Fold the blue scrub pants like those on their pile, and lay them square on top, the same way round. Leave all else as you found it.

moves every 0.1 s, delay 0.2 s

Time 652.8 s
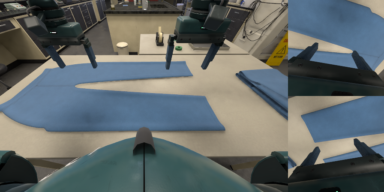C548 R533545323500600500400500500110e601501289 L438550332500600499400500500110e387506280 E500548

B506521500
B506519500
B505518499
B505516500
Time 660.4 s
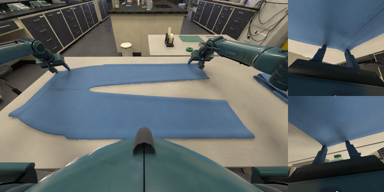C548 R587590409506579562400500509059e598535302 L366590388481587546408500462059e384531289 E500548

R500503501 L500503500
R500503500 L500503500
R500503500 L500504499
R500504500 L500504499
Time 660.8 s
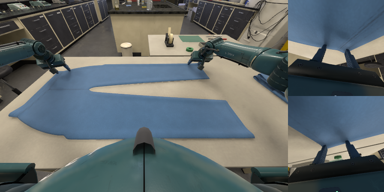C548 R587591409506579561400500509059e598536302 L366591388481587546408500462059e384532289 E500548

R500504501 L500504500
R500504501
R500505500
R500505500
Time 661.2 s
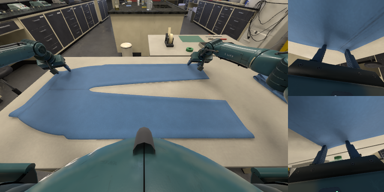C548 R587592410506578562400500509059e597537303 L366592388481586547408500462059e383532289 E500548

hold
hold
R500505500499500500493 L500504500500500500493
R499505500 L501505500
R498505500499500500490 L502504500499500499490
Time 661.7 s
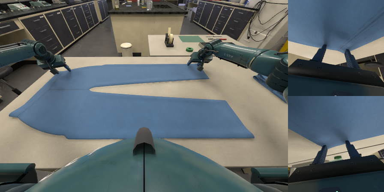C548 R587592410506578562400500509059e597537303 L366592388481586547408500462059e384532289 E500548

R498505500 L503504501499500499494
R498505500499500500493 L503505502499500499490
R497506500 L504504502
R497506500499500500494 L503504501500500500496
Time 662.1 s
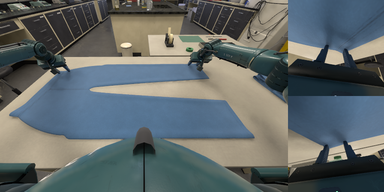C548 R587592410506578562400501509047e597537303 L367592388481586547408500462047e384532289 E500548

R497505500 L503505501
R498506500499500500494 L503505501500500499493
R497506500 L504504502
R497506500499500500494 L504505502499500499494
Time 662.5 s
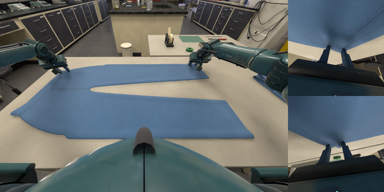C548 R585592410506578562400501509034e597537303 L368592388480586547408500462036e384532289 E500548

R497506500
R498506500499501500493 L503505501499500500493
R497505500 L503505501
R497506500498500500494 L503505502499500499494
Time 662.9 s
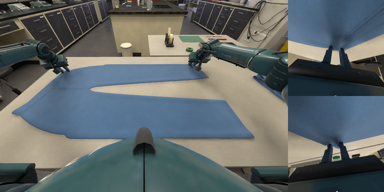C548 R584592410506578562400501509023e596537303 L369592389481586547408500462023e384532290 E500548

L504505502
R498506500499500500496 L503505502500501500496
R496506501 L503505502500501500500
R497505501 L503505501
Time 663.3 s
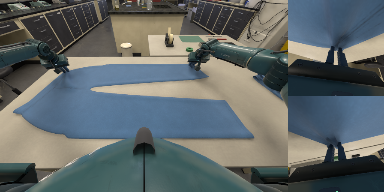C548 R583592410506578562400501510012e596537304 L370592389481586546408500461012e385532290 E500548

R497506500
R497506500 L503505501
R497505500
L502505501499500500495
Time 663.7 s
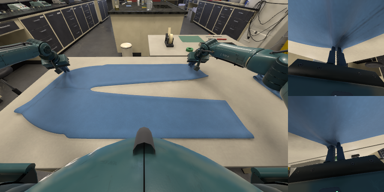C548 R582592410507578562400501510007e595536304 L371592390481586547408500462006e385532290 E500548

hold
R499506500
hold
L500505501
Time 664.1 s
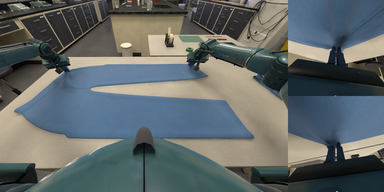C548 R582592410507578562400501510007e595536304 L371592390481586547408500462003e385532290 E500548

hold
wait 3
R499501499500500501500 L500501500500500500500
R499496498 L500498499501501500500
R499491497501500500495 L500495498502501501500
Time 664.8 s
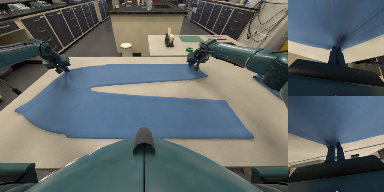C548 R582592410506578562400501510007e595536304 L371592390481586547408500462003e385532291 E500548

R500486496502500500500 L499491498502501501500
R501485496503500500500 L499489498502501501500
R500485496503500500500 L500488498503501501500
R500484494503500500500 L500489497504501501500
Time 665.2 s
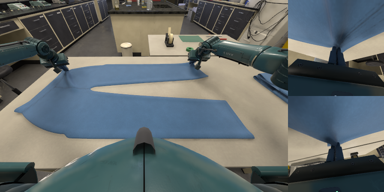C548 R582589409506577564400500510003e598534302 L371589389481585549407500463002e383531288 E500548

R500483493503500500500 L500489496504501501500
R501482493504500500500 L500488496504501502500
R501483493506500499500 L499488495505502502500
R501482492507500499500 L499488495506502502500
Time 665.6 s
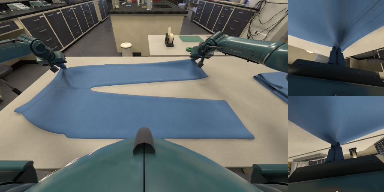C548 R582582406506574567400500510003e603531299 L372584388480582554406501465002e380529284 E500548

R501482491508500499500 L499488495507502502500
R501481490509501500500 L499488494507502502500
R501482489509501499500 L499488494507502502500
R501481489509500499500 L499488493507502502500
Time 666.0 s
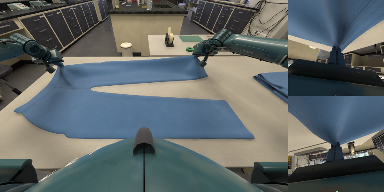C548 R582573402507565576400500509003e608528293 L371579385479575562405501468002e376528278 E500548

R502482489509500499500 L499488493507502502500
R502482488508500499500 L499488492507502502500
R502482487508501499500 L499489492507502502500
R501483486508501499500 L499490492506502502500
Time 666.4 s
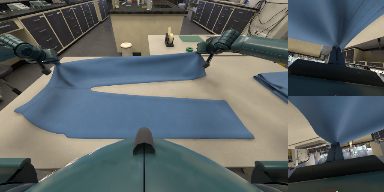C548 R582566398507556583400499509003e615527287 L371574383480569570404501471002e372529271 E500548

R501484486508500499500 L500491492506502502500
R502485487508500499500 L500491492506502502500
R502487487508500499500 L499491491506501502500
R501488486507500499500 L499492491506501502500
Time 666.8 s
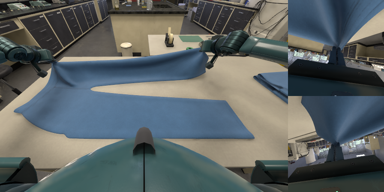C548 R582557391508544590400500509003e620528280 L371569379480560577403501474002e369531263 E500548

R501488486507501499500 L499493492506502502500
R502489488506501500500 L499494492505502501500
R502491489506500500500 L499495492504501501500
R501492490505500499500 L500495494504501502500
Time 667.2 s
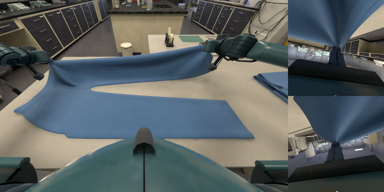C548 R583553386509535593400500509003e623530274 L371566375481553582403501477002e366533257 E500548

R501493491504501499500 L499497495503501501500
R501495495 L499499497
R501498498501500500500 L499499499501500501500
R501500500
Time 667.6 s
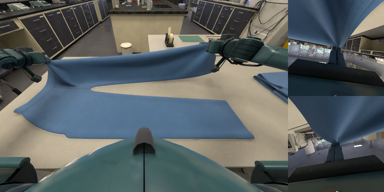C548 R583549381509528596400500509003e626531270 L371564372482548586402501479002e365535252 E500548

hold
hold
hold
hold
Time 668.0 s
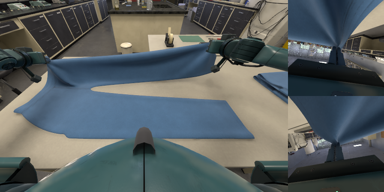C548 R583549381509527596400499509003e626531270 L371564372481547586402500479002e365535252 E500548

hold
hold
hold
hold
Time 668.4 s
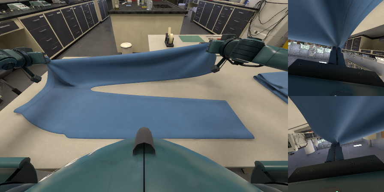C548 R583549381509527596400499509003e626531270 L371564372481548586402500479002e365535252 E500548

hold
hold
hold
hold
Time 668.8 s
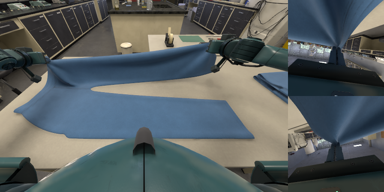C548 R583549381509527596400499509003e626531270 L371564372481548586402500479002e365535252 E500548

hold
B496500500
B485500500
B470500500
B457500500
B448500500
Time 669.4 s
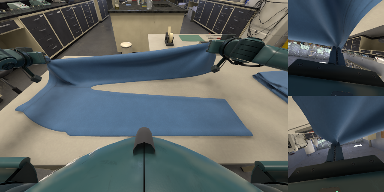C548 R583549381509527596400499509003e626531271 L371564372481548586402500479002e365535253 E500548

B443500499
B441500499
B444500500
B452500500
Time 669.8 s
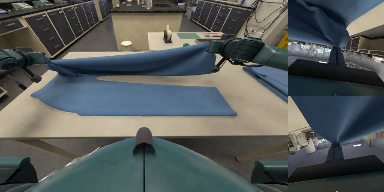C548 R583549381509527596400499509003e626531273 L371564372481548586402500479002e365535255 E500548

B463500500
L500501501 B477500500
B491500500
hold
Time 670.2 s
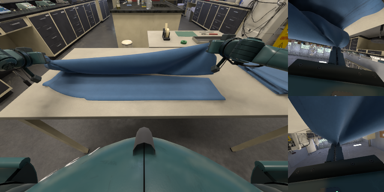C548 R583548381509527596400499509003e626531270 L371563372481547586402500479002e365535252 E500548

hold
hold
hold
hold
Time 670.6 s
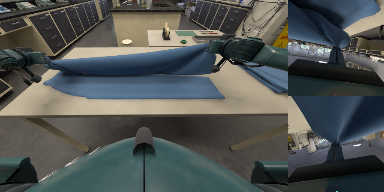C548 R583549381509527596400499509003e626531270 L371564372481548586402500479002e365535252 E500548

R500500500 L500500500
hold
hold
hold
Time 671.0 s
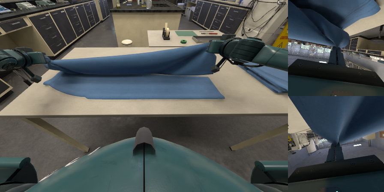C548 R583549381509527596400499509003e626531270 L371564372481548586402500479002e365535252 E500548

hold
hold
hold
hold
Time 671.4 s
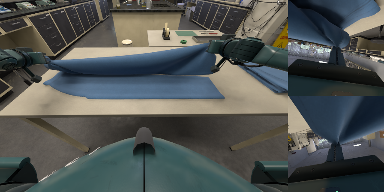C548 R583549381509527596400499509003e626531270 L371564372481548586402500479002e365535252 E500548

hold
hold
hold
hold
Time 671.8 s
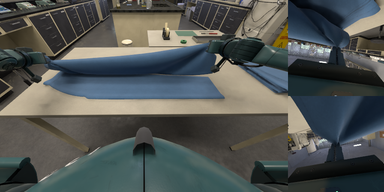C548 R583549381509527596400499509003e626531270 L371564372481548586402500479002e365535252 E500548

hold
hold
hold
hold
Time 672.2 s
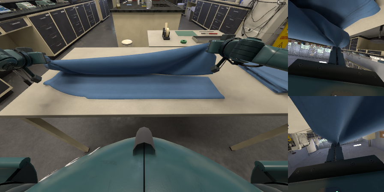C548 R583549381509527596400499509003e626531270 L371564372481548586402500479002e365535252 E500548

hold
hold
R500500500500500500500e501509500
Re501516501
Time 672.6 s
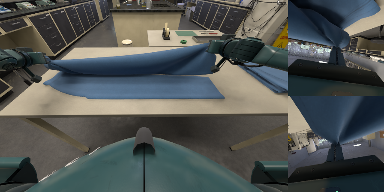C548 R583549381509527596400499509003e626531270 L371564372481548586402500479002e365535252 E500548

Re501517501
R501499500e501515501
Re500516501 Le499503500
Re498517502
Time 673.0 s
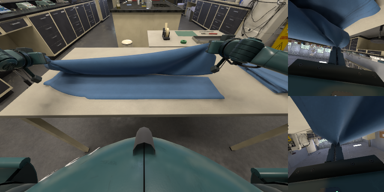C548 R583549381508527596400499509003e626537270 L371564372481548586402500479002e365535252 E500548

Re497518503
Re498518501
Re497518502
Re497520501
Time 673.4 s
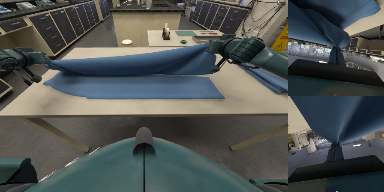C548 R583549381508527596400499509003e626544271 L371564372481548586402500479002e365535252 E500548

R500500500e495520503
Re494521503
Re492523504
Re490525504
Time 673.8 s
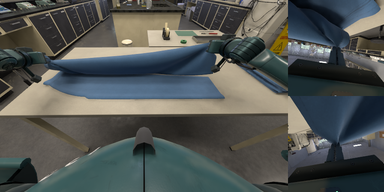C548 R583548381508527596400499509003e624552271 L371564372481548586402500479002e365535252 E500548

Re489526504
Re487527505
R500500500500500499500e484528506
Re481529506
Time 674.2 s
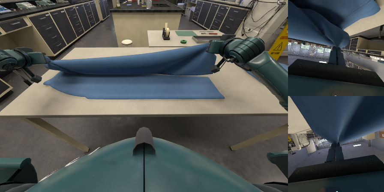C548 R583549381508527596400499509003e620562273 L371564372481548586402500479002e365535252 E500548

Re478529507
R500501499e479526506
R500502495 L500501497500501500500
R500503490501500500500 L500502495499501500500
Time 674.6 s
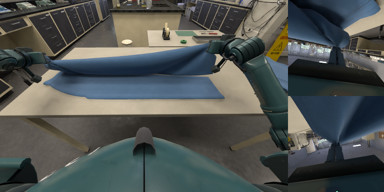C548 R583549381508527596400500509003e612575276 L371564372481548586402500479002e365535252 E500548

R500504487502500500500 L501503494499502500500
R500506486502500500500 L501504493499502500500
R500507485502500500500 L500505492499502500500
R499508483503500499500 L500505492498502500500
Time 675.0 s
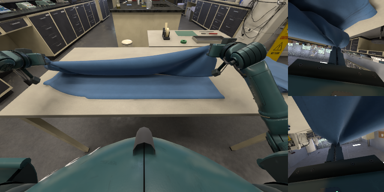C548 R583550376508525596400500509003e611579273 L372565370483549586402500481002e365535250 E500548

R499509482503499499500 L501505492498502500500
R498509483502499500500e497515481 L501505491499502500500
R499508484502499500500e470540488 L501505492499503500500
R499509485502499500500e440559495 L501506493498503500500
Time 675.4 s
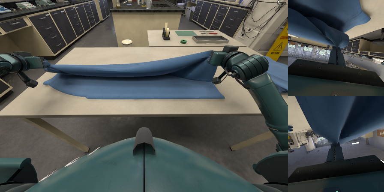C548 R582554369507522597400500507003e614581264 L372567367486551585401500484002e364537247 E500548

R501512484502500500500e423559497 L501507493498502499500
R501513482e440540489 L501507492498502499500
R500514481499500499500e481516480 L500508491498503500500
R499515481496500499500e513500477 L501508491498503500500
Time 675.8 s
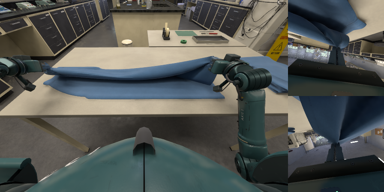C548 R582558362506519598400499506003e593602260 L373570363490553584401500488002e364538244 E500548

R499516481493499500500e525493479 L501508492497503500500
R499516482492499501500e526490480 L501508493497503500500
R500516482492499501500e525488481 L500508493498502500500
R499517483492499500500e524487481 L501509493498502500500
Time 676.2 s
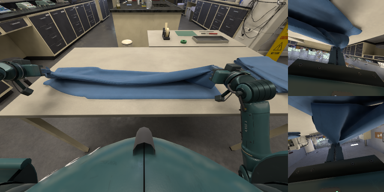C548 R582564354506524597400501506003e592605251 L373573360493555583400500492002e364539241 E500548

R499516484492499500500e523486482 L501509493497503500500
R499516485493499500500e522485483 L500508494
R500515486493499501500e521484484 L500508494498502500500
R500514488494500501500e516487487 L501508495498502500500
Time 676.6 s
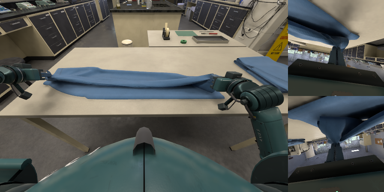C548 R582571347504536593400500504003e603600243 L373577357496558581400500495002e364539239 E500548

R499512489494500500500e508492490 L501507496498502500500
R499511490495499500500e503497491 L500506496498502500500
R500508493496499500500e501499494 L500504497
hold
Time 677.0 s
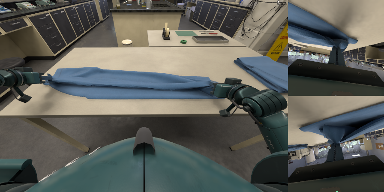C548 R581578340503545589400500503003e609595237 L374581355499561579400500498002e364540237 E500548

hold
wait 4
L500500501
hold
L500500500
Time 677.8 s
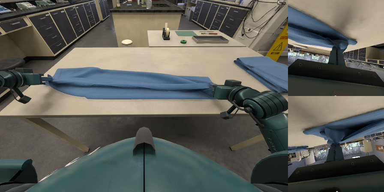C548 R581580339502547588400500503003e609594235 L374581354499561579400500499002e364540237 E500548

hold
R501499501
R501496503501499500500
R500492505502498500500
R500489506503498500500e506495505
R501488507503499500500e509491505
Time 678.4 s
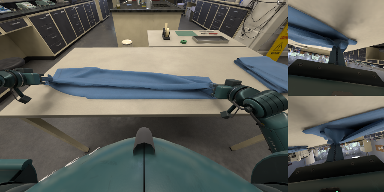C548 R581579340502547588400500503003e610594236 L374581354499561579400500499002e364540237 E500548

R500487508504498500500e512487505
R500487509504498500500e510489505
R500486509504498500500
R500485510504497500500
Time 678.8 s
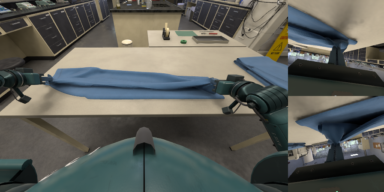C548 R582574343500542591400500500003e613590238 L374581354499561579400500499002e364540237 E500548

R500486512504497500500
R500486512505497500500
R500485513505497500500
R500485514505497500500
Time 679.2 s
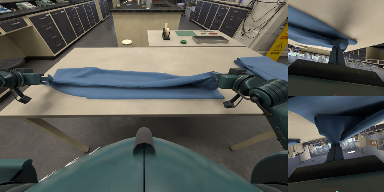C548 R581569347496538593400500496003e616587242 L374581354499561579400500499002e364540237 E500548

R500486515505497500500
R500488515505497500500
R500488516504498501500
R500488517504499501500e502494514
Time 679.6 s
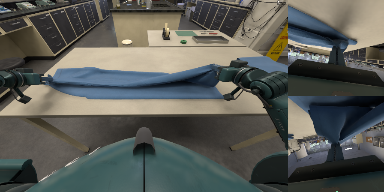C548 R581562354492530595400500491003e617586247 L374581354499561579400500499002e364540237 E500548

R500487518504499500500e506489514
R500488518503499500500e504490515
R500488519503499501500
R499489520503499501500
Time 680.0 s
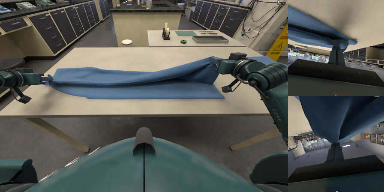C548 R581556362489524596401500489003e618582253 L374581354499561579400500499002e364540237 E500548

R499490520503499500500
R499491520503498500500e499493515
R499492519503498500500e502489513
R500494519503499501500e499492512
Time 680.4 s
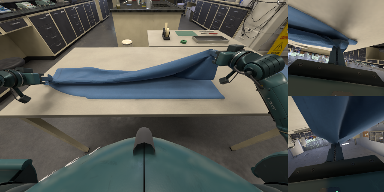C548 R581552369488521597401500488003e617580260 L374581354499561579400500499002e364540237 E500548

R500496519
R499498519502499500500e497496512
R499501519e499493511
R500504519e497495512
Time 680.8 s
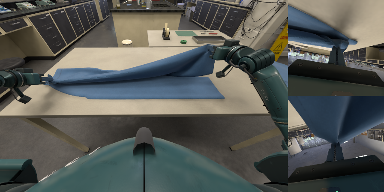C548 R580550378486517598401500485003e616577266 L374581354499561579400500499002e364540237 E500548

R500506517
R500507513
R501508508
R501510504
